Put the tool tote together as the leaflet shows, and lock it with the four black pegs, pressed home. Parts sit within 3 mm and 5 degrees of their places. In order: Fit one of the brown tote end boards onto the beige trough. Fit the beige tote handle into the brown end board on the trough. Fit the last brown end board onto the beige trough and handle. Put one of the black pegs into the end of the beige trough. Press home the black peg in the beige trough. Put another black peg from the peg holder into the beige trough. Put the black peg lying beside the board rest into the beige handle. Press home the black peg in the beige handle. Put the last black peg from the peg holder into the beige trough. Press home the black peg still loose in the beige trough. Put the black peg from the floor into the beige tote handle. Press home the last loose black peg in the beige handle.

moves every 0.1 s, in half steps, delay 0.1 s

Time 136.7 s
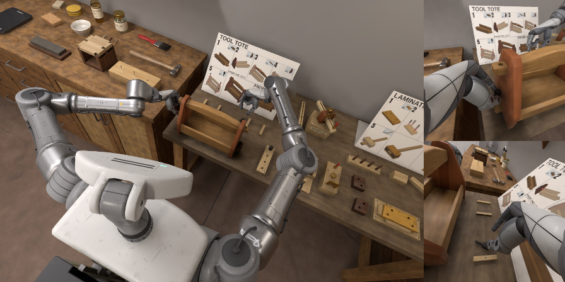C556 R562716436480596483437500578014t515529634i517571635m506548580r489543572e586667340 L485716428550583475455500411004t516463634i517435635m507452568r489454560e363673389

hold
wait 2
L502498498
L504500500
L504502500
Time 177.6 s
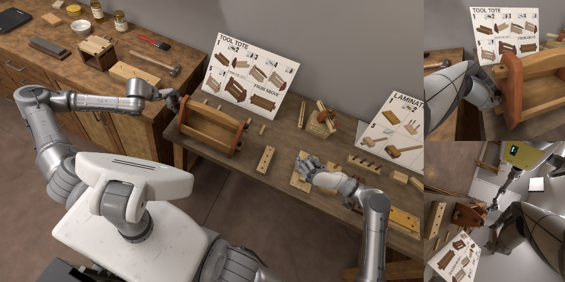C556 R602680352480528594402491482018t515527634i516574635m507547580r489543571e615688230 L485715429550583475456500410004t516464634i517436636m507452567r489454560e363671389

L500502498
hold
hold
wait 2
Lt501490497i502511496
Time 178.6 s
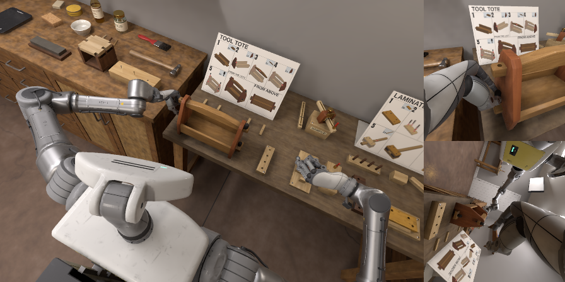C556 R602680352480528594402491482018t515527634i516574635m507547580r489543571e615688230 L486716428550583475456500410004t516464634i517436635m507452567r489454560e364672389

hold
hold
L498502498
L498504498
hold
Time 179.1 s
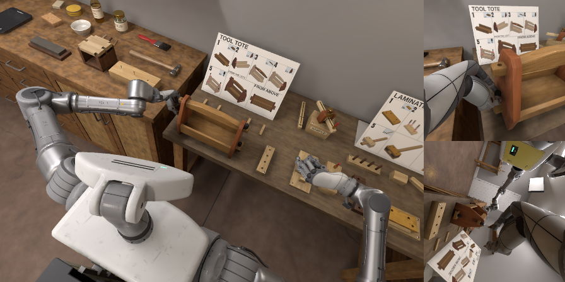C556 R602680352480528594402491482018t515527634i516574635m507547580r489543571e615688230 L486717428550583475456500410004t516464634i517436635m507452567r489454560e364672389

L498502498
L500502498
L500502498
L498502498
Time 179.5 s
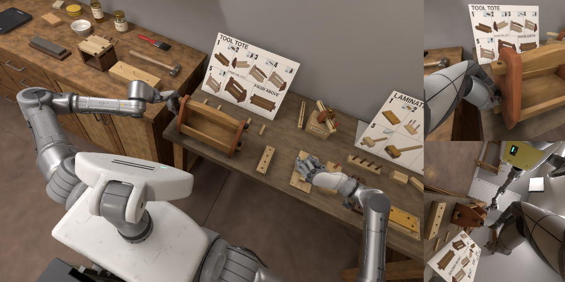C556 R602680352480528594402491482018t515527634i516574635m507547580r489543571e615688230 L486717428550583475456500410004t516464634i517436635m507452567r489454560e364673389

L498504498
hold
L498502498
L498504498
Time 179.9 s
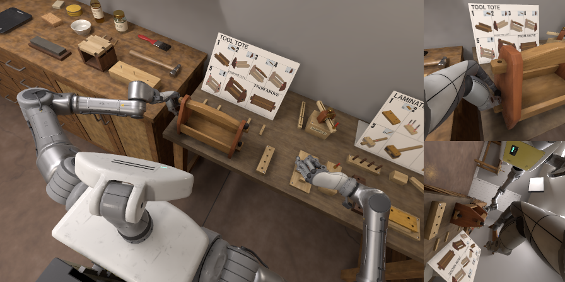C556 R602680352480528594402491482018t515527634i516574635m507547580r489543571e615688230 L486718428550583475456500410004t516464634i517436635m507452567r489454560e364674389

L500504498
hold
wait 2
L498500500
L498504500
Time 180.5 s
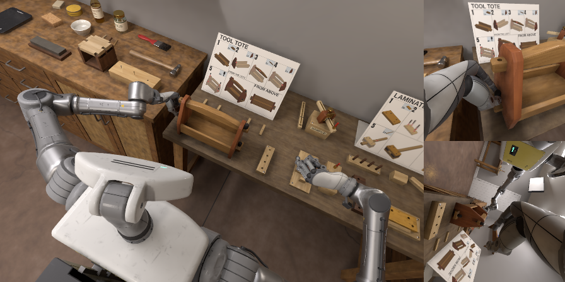C556 R602680352480528594402491482018t515527634i516574635m507547580r489543571e615688230 L486719428550583475456500410004t516464634i517436635m507452567r489454560e364674389

L498506498
L498506498
L498506500
L498508500
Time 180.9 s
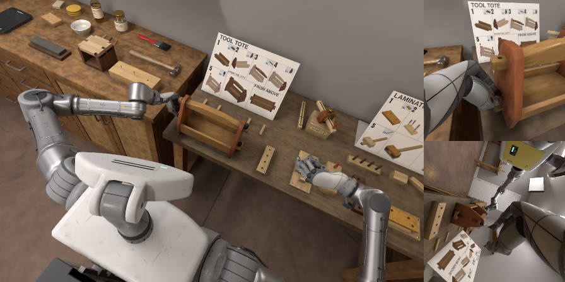C556 R602680352480528594402491482018t515527634i516574635m507547580r489543571e615688230 L486720428550583475456500410004t516464634i517436635m507452567r489454560e364675389

L498498498
hold
hold
Li501509497
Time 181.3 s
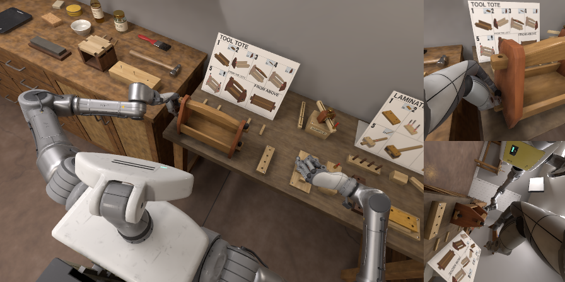C556 R602680352480528594402491482018t515527634i516574635m507547580r489543571e615688230 L486720428550583475456499410004t516464634i517436635m507452567r489454560e364675389

hold
hold
Lt501491497i501508498
Lt500497499i500503499
